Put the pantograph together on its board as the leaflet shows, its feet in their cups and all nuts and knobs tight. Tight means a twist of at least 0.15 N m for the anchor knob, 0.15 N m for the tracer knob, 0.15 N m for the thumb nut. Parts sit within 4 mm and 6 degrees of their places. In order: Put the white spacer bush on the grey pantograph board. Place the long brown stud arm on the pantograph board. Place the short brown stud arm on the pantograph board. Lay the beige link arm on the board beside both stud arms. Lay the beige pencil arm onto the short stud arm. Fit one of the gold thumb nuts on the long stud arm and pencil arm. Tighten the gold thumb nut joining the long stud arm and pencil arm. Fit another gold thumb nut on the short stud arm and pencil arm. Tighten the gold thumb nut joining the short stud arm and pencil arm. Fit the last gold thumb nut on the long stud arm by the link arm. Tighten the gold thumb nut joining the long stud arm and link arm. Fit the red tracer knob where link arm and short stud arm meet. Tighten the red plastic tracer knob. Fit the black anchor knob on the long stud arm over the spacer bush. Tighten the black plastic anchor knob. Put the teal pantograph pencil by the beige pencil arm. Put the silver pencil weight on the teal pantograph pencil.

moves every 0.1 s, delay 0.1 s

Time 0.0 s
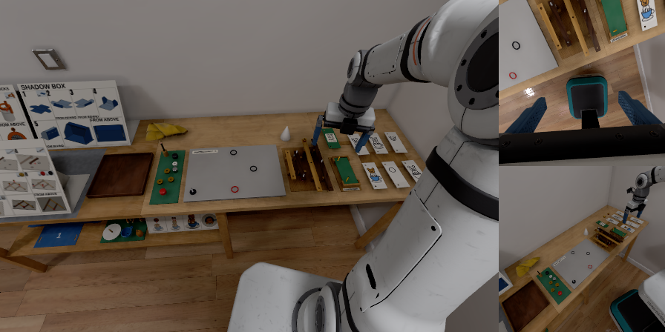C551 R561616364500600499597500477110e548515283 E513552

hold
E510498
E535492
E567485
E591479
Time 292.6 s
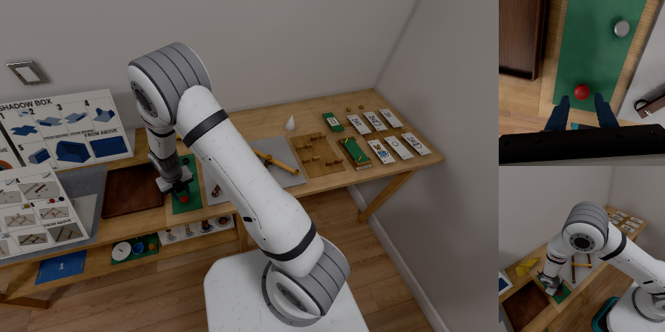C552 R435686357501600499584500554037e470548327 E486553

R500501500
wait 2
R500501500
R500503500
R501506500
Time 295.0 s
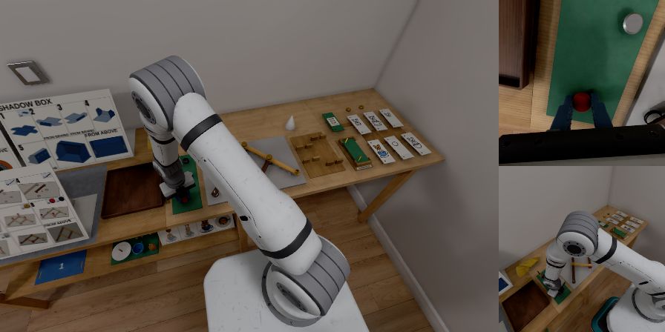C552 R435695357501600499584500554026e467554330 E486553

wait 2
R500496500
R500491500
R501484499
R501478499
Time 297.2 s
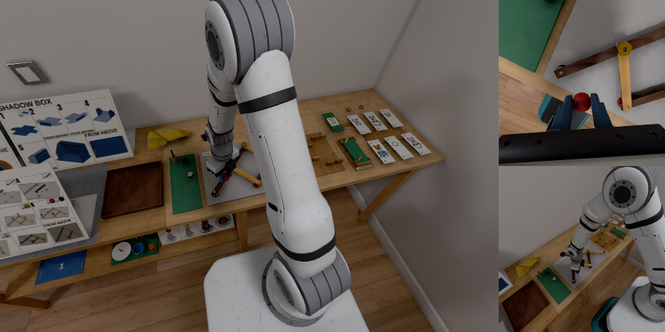C552 R479670367500600500566500575026e499531328 E486553

R537500509500493499500
R537500509500494500500
R537500509500497500500
R535501509
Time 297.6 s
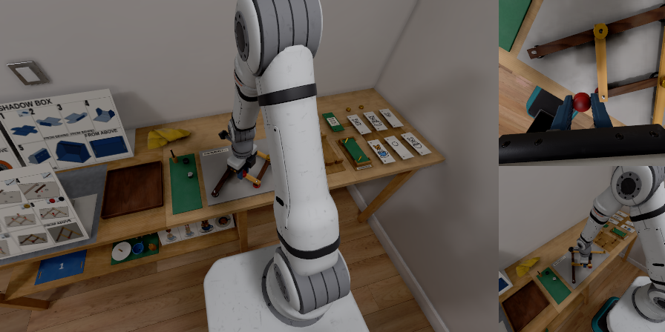C552 R495670371500600499559500581026e508531331 E486553

R528504507
R521507505
R511508502
R504507501
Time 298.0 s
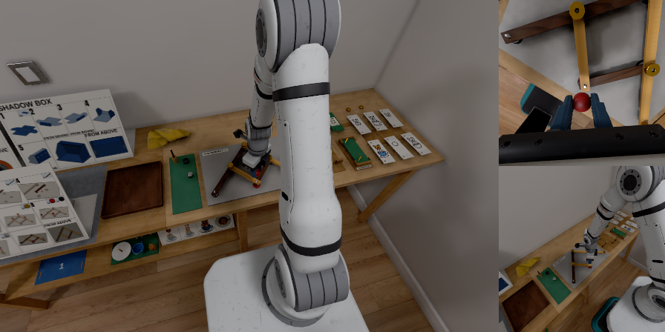C552 R506672374500600499559500581026e515532334 E486553

R500504500
hold
hold
R500501500
R500504501
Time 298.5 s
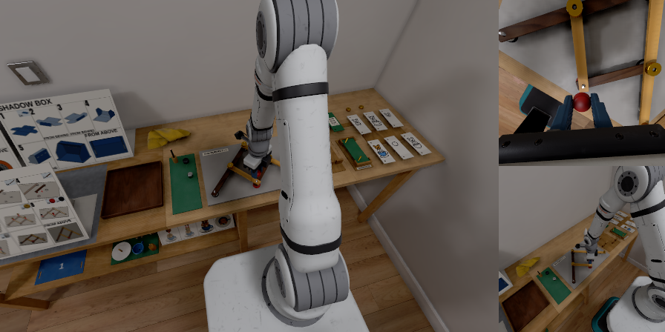C552 R507674374501600500559500581026e515533336 E486553

R500507501
R500510501
R500513502
R501515502
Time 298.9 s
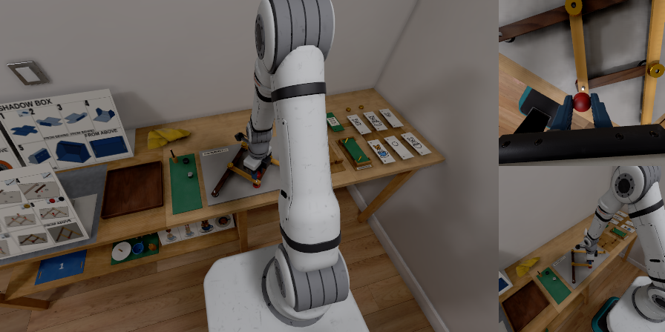C552 R507677374501600499559500581026e515535338 E486553

R501514501
R500511500
R500507500
R500504500
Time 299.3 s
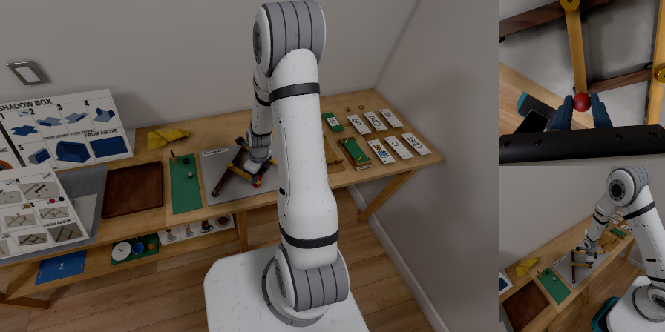C552 R507683375501600499559500581026e514539343 E486553

hold
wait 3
R500500499
R500501499
hold
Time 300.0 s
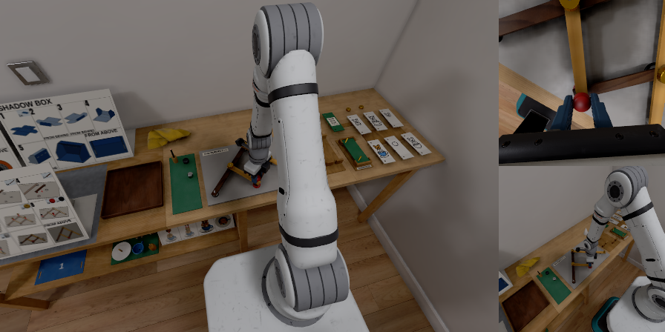C552 R507684375501600500559500581026e514540344 E486553

R500502500
hold
R500502500
hold
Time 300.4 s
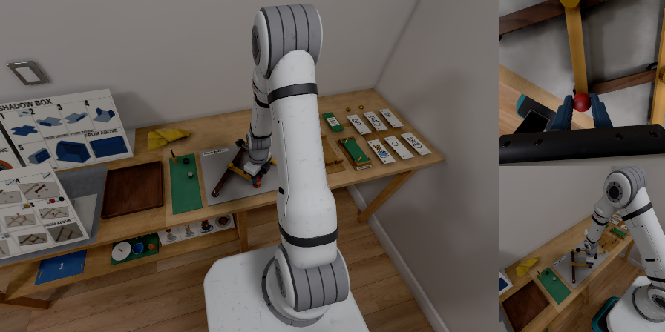C552 R507685375501600499559500581026e514540344 E486553

R500501500
R500501500
R500502499
hold
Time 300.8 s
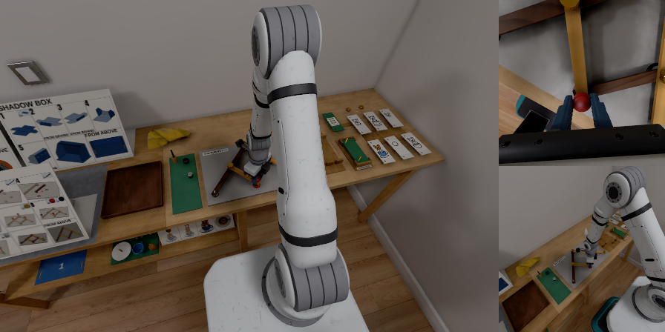C552 R507685375501600500559500581026e514541345 E486553

R500501500
R500501500
R500502500
hold
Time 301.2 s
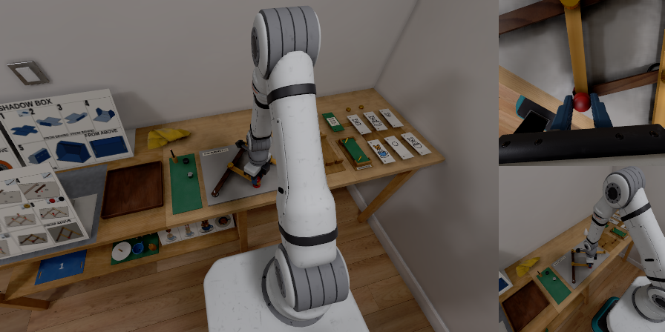C552 R507686375501600500559500581026e513541345 E486553

R500500500
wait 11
R500500499500501500500
R500500499500507500500
R500500499500513500500
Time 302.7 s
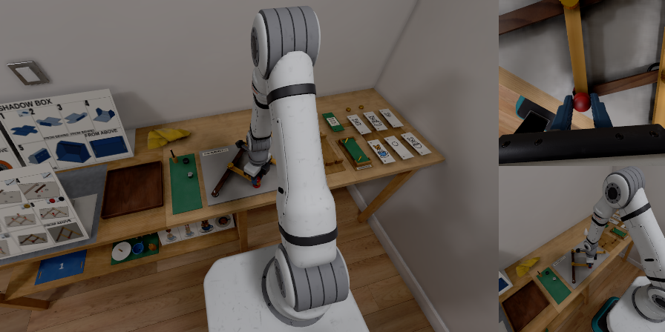C552 R507686375501600500560500580026e513541345 E486553

R500500500500516500500
R500500500500516500500
R500500500500516500500
R500500500500516500500
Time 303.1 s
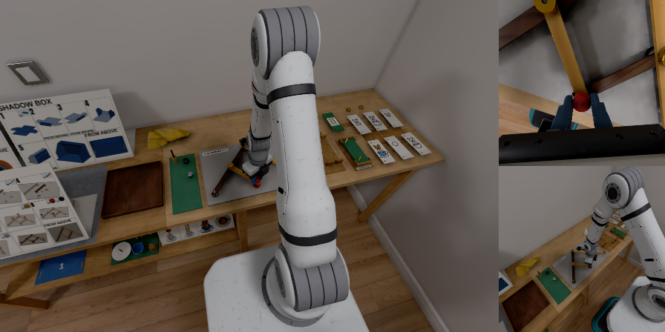C552 R506686375501600500577500564026e513541345 E486553

R500500500500515500500
R500500500500515500500
R500500500500516500500
R500500500500516500500
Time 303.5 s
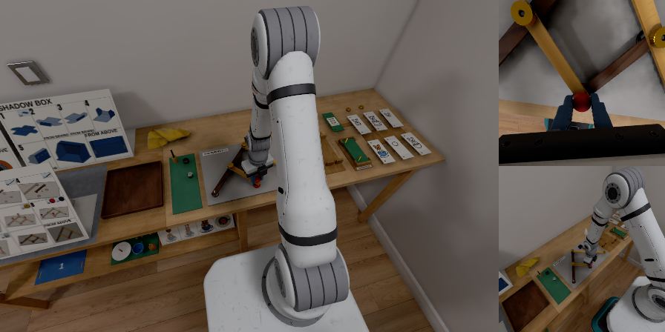C552 R506686375501600499589500545026e513541345 E486553

R500500500500515500500
R500500500500515500500
R500500500500516500500
R500500500500516500500
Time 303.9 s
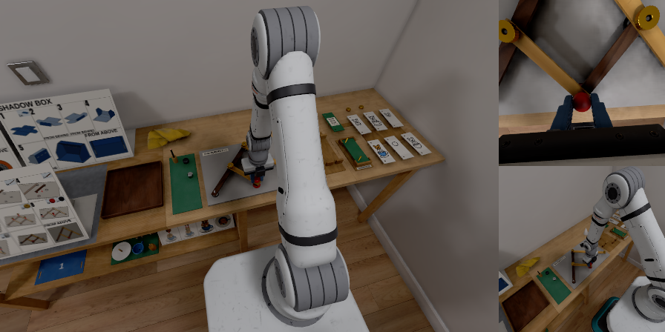C552 R506686375501600499597500523026e513541345 E486553

R500500500500515500500
R500500500500515500500
R500500500500516500500
R500500500500514500500
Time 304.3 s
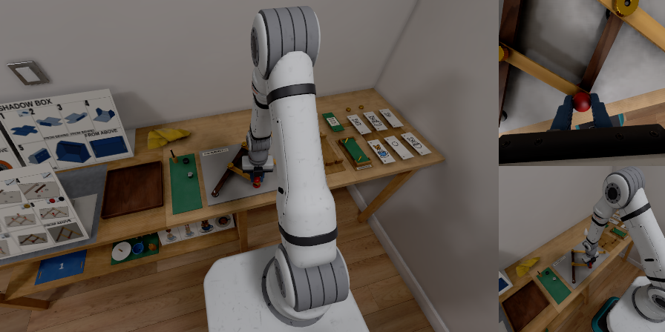C552 R506686375500600499600500500026e513541345 E486553

R500500500500508500500
hold
hold
R500500500500505500500
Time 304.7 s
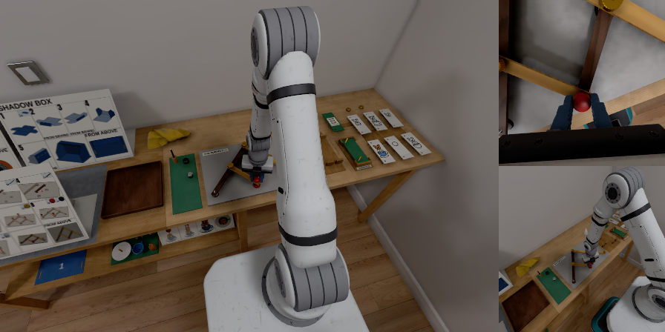C552 R506686375500600499599500490026e513541345 E486553

R500500500500520500500
R500500500500534500500
R500500500500540500500
R500500500500540500500
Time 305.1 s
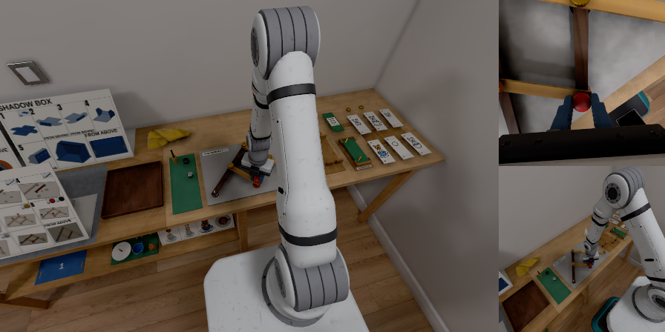C552 R506686376500600499590500457026e513541345 E486553

R499500500500540500500
R499500500500541500500
R500500500500541500500
R500500500500541500500
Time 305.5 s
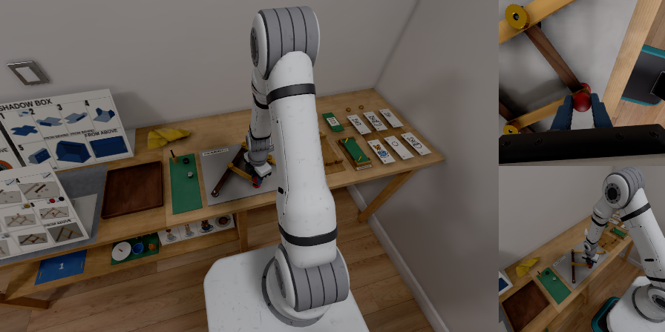C552 R506686376500600499550500413026e513541345 E486553

R500500500500541500500
R500500500500541500500
R500500500500541500500
R500500500500541500500
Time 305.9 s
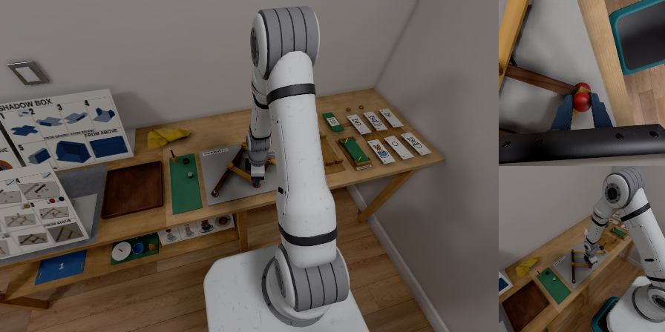C552 R506686377499600500492500400026e513541345 E486553

R500500500500541500500
R500500500500540500500
R500500500500535500500
R500500500500521500500
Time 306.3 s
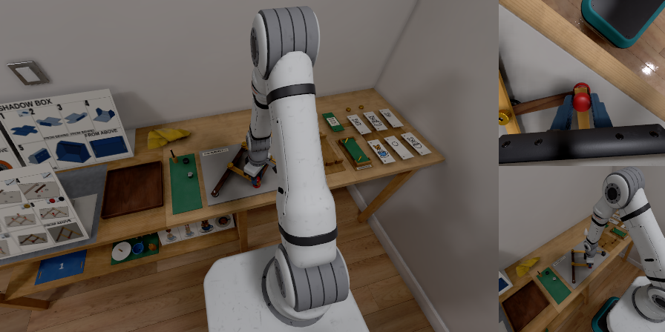C552 R507686377499600500437500422026e513541345 E486553

hold
hold
R500500500500500500515
hold
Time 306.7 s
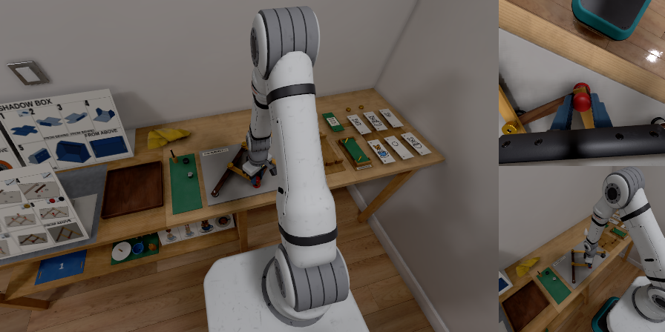C552 R507686377499600500429500430026e513541345 E486553

hold
hold
hold
hold
R500500500500493500500
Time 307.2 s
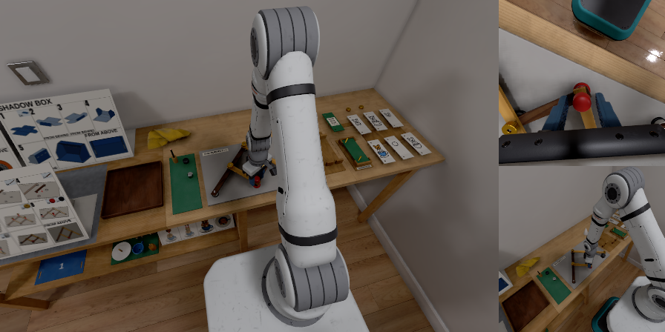C552 R507686377499600500428500430041e513541345 E486553

R500500500500470500500
R500500500500449500500
R500499500500441500500
R500499500500440500500
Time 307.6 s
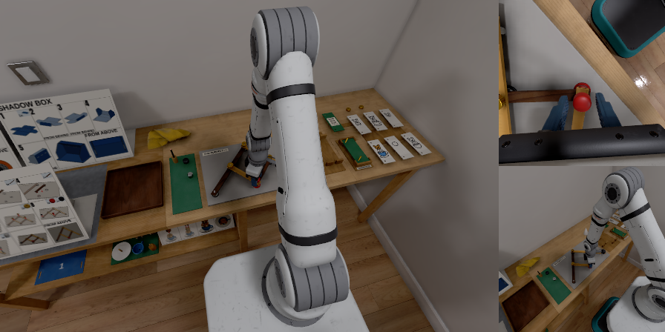C552 R507686377499600500472500404041e513541345 E486553

R501500499500439500500
R501500500500439500500
R500500500500439500500
R500500500500439500500
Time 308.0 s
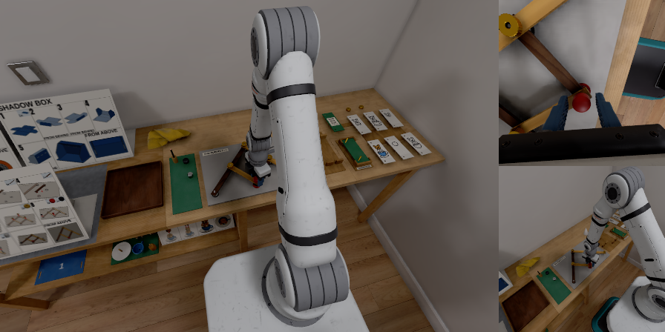C552 R506686376500600499557500418041e513541345 E486553

R500500500500439500500
R500500500500440500500
R500499500500440500500
R500499500500439500500
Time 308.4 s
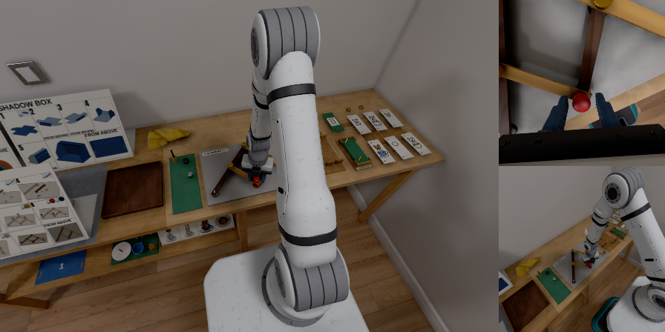C552 R506686375500600499600500493041e513541345 E486553

R500500500500439500500
R500500500500446500500
R500500499500469500500
R500500499500490500500
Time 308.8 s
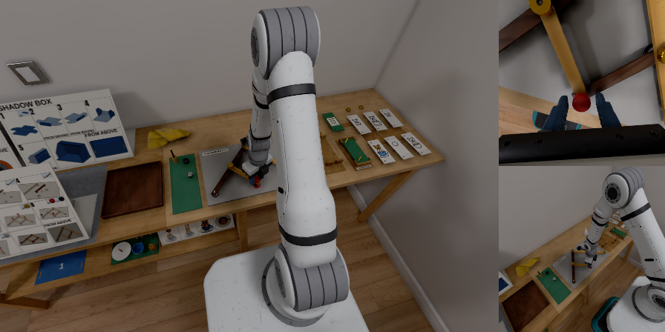C552 R506686375500600500574500568041e513541345 E486553

R500500500
hold
hold
R500500500500500500494
hold
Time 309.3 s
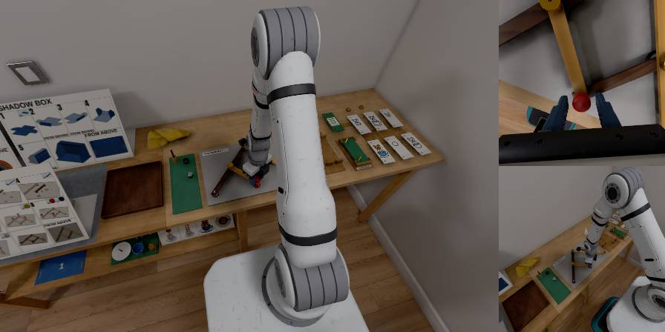C552 R506686375500600500572500570041e513541345 E486553

hold
R500499500500500500494
hold
R500500499500500500494
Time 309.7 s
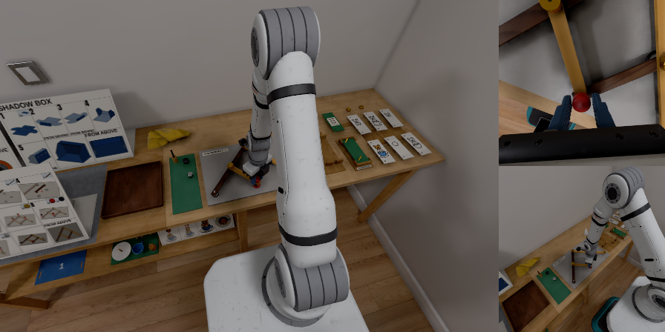C552 R506686375500600500571500570029e513541345 E486553

hold
R500500500500500500494
hold
R500500500500500500494
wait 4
R500500500500505500500
R500500500500520500500
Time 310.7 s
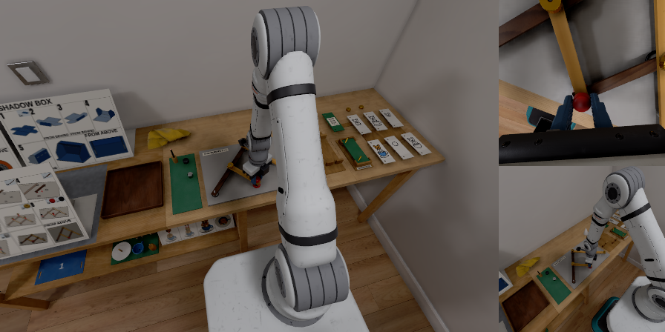C552 R506686375500600500571500570026e513541345 E486553

R500500500500534500500
R500500500500539500500
R500500500500540500500
R500500500500540500500
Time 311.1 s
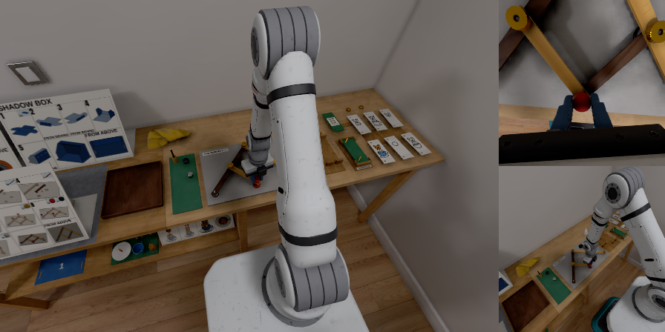C552 R506686375500600499594500535026e513541345 E486553

R500500500500541500500
R500500500500541500500
R500500500500540500500
R500500500500540500500
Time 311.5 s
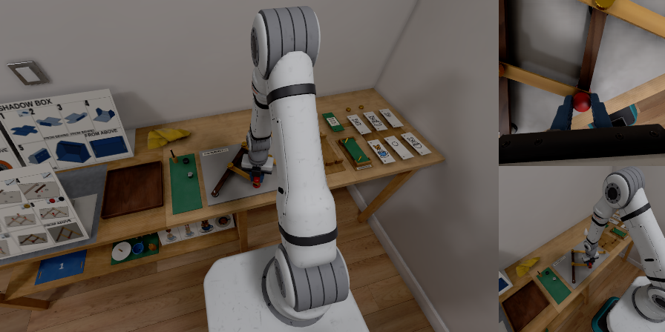C552 R506686376500600499597500476026e513541345 E486553

R500500500500540500500
R500500499500541500500
R500500499500541500500
R500500500500540500500
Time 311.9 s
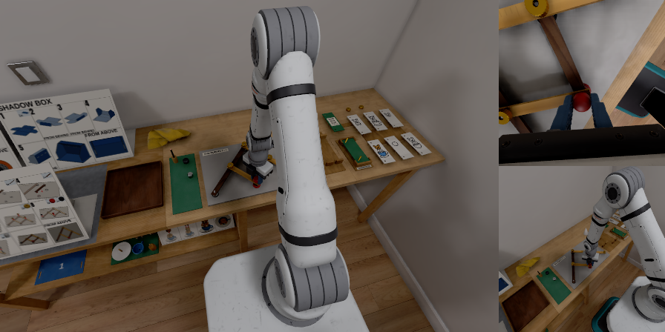C552 R506686376500600500567500426026e513541345 E486553

R500500500500540500500
R500500500500540500500
R500500500500540500500
R500500500500541500500
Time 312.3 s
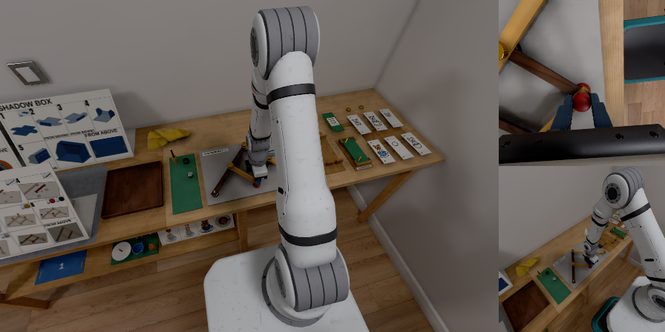C552 R506686377499600500514500401026e513541345 E486553

R500500500500541500500
R500500500500540500500
R500500500500540500500
R500500500500535500500
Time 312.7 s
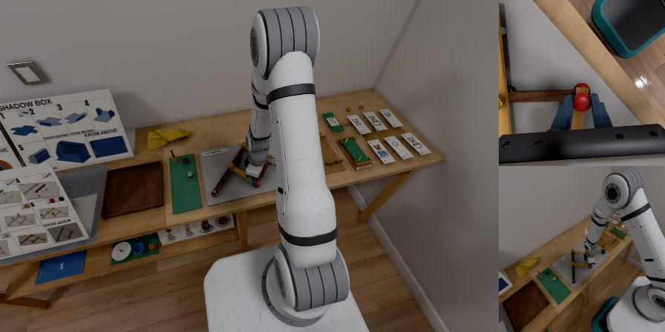C552 R507686377499600500455500411026e513541345 E486553

R500500500500521500500
hold
hold
R500500500500500500515
